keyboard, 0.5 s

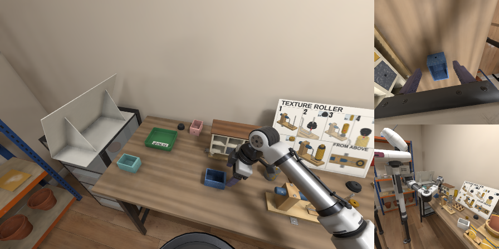R 169 529 317, -26 96 6, -24 0 -97, 78. Base. Camera 615, 0 65 76, 100 0 0

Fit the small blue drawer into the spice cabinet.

> a3 f9 w1 i1 j1
